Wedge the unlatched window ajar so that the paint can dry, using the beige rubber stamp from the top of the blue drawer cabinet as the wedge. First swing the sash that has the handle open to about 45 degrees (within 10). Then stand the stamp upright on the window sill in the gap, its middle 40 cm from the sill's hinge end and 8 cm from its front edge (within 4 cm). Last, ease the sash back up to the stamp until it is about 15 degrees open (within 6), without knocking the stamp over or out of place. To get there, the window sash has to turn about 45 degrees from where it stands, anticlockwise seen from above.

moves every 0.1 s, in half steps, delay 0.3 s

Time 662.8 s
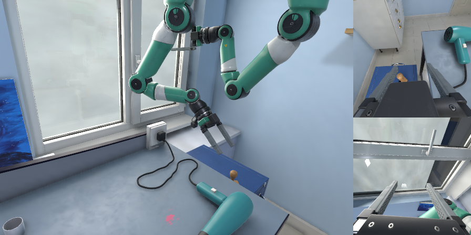C522 R493502505408516537512598488080e568545462 L556596420555564447431500428080e464548470

R497514519
R494524531
R491532543
R486542557500502500500
R481550567
R477556578499504498500
R475560583499506498500
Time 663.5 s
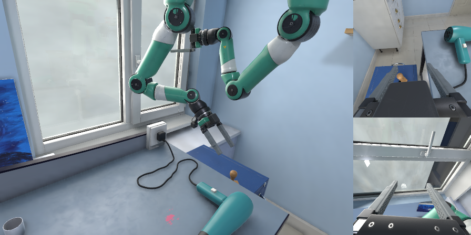C522 R492504508408516537512598488080e570546463 L556596420555564447431500428080e464548470

R469562588498508496500
R465564590498508496500
R461562589500510496500
R459560590500510496500
R454558590500512496500
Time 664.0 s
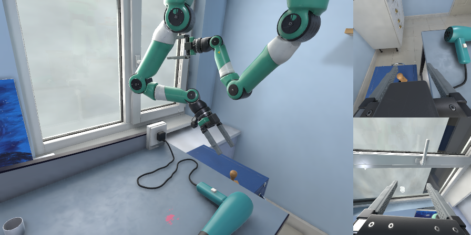C522 R488514522409517538513598487080e571545465 L556596420555564447431500428080e464548470

R449558588498514495500
R445554583498516495500
R443548575499518492500
R448540565499516492500
R452532554499516492500
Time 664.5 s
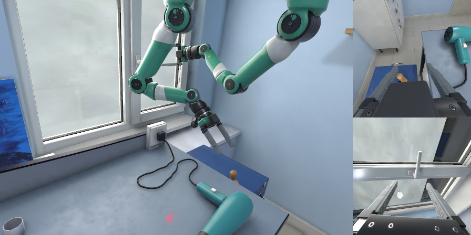C522 R479526540412520544515598485080e567540470 L556596420555564447431500428080e464548470

R459524540498514495500
R469516529
R479510518498508496500
hold
hold
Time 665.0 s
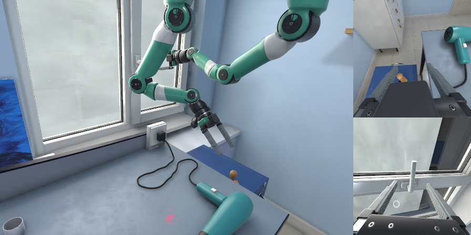C522 R470534552418524552517597482080e559531475 L556596420555564447431500428080e464548470

R498500501
R500500500500500500500
hold
R500500500
hold
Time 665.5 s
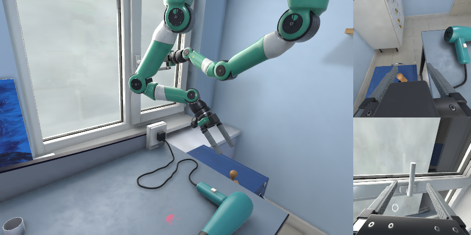C522 R467535554420526555518596481080e557528476 L556596420555564447431500428080e464548470

R498500501500500500493
R490502507
R481504511
R473506518500500500493
R468506521
R468506523500500500493
R473506518
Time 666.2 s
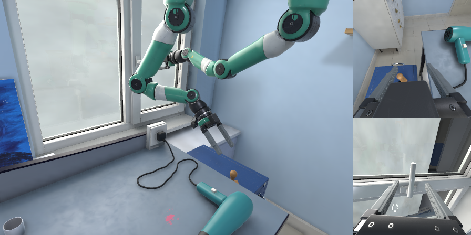C522 R465535555420526554518597481067e556527477 L556596420555564447431500428080e464548470

R479506516500500500493
R485506511
R490504507500500500493
hold
R498500501500500500495
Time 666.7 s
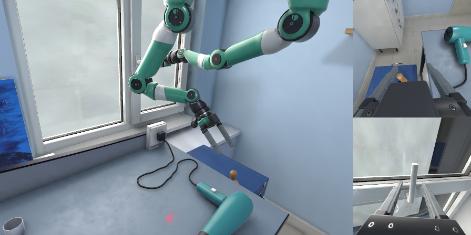C522 R460536559420525554518597481052e552517480 L556596420555564447431500428080e464548470

hold
R501502502500500500493
hold
R501500502500500500493
R500500500
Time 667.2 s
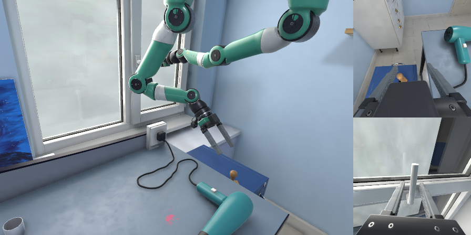C522 R459537559420525554518597481034e550514482 L556596420555564447431500428080e464548470

R500498500500500500493
hold
R500500500500500500493
hold
R500498500
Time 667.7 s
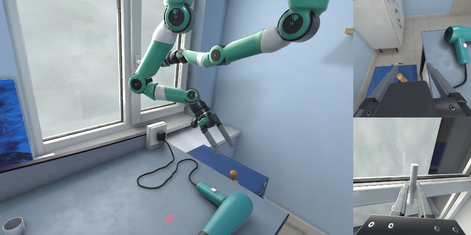C522 R459537560420525554518597481019e550513482 L556596420555564447431500428080e464548470

hold
R500498500500500500493
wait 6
R498496501
hold
hold
hold
R502496499
R505496496500498500500
R508496492500496500500
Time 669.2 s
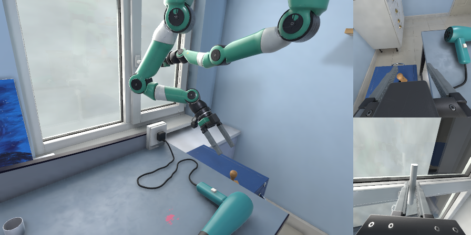C522 R459537560420526554518597481017e550513482 L556596420555564447431500428080e464548470

R513496490
R516498486501494502500
R521498482501492502500
R526498480501490502500
R529498476501488502500
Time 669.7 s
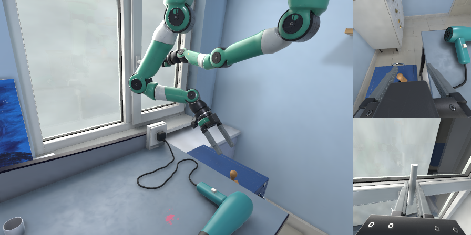C522 R460537559419526553519596481017e552517481 L556596420555564447431500428080e464548470

R533496475501488502500
R533496475501488502500
R534496474501488502500
R534496474501488502500
R534496474501488502500
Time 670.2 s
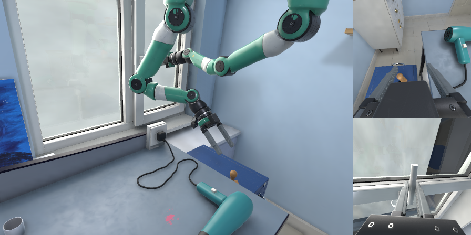C522 R465537555416526547520596483017e557525479 L556596420555564447431500428080e464548470

R534496474501488502500
R533494477501488502500
R533494477501488502500
R533494477501488502500
R534496478501488502500
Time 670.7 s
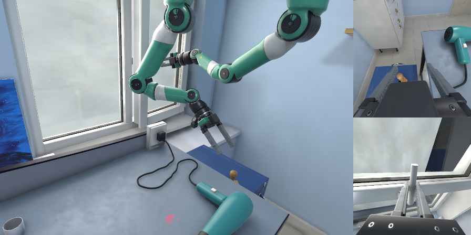C522 R473537550412526540522596485017e563532477 L556596420555564447431500428080e464548470

R532496479501488502500
R529496481501490502500
R525496482499490503500
R521496484
R517496488498494501500
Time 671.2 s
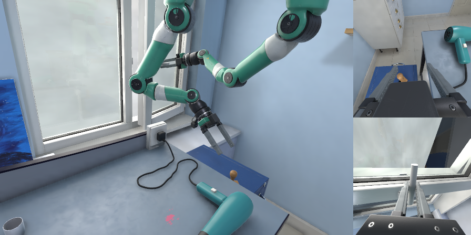C522 R480537546409526533523596487017e568536476 L556596420555564447431500428080e464548470

R511498491
R506498493
R502498495501498502500
hold
hold
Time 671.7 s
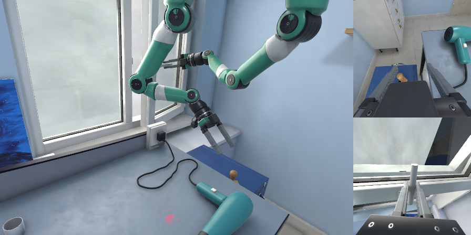C522 R484537543408526528524596488017e571538476 L556596420555564447431500428080e464548470

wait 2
R502496495
R508496494498496501500
R514496492498494501500
R519496489500492500500
R525496487501490502500
R530496484501490502500
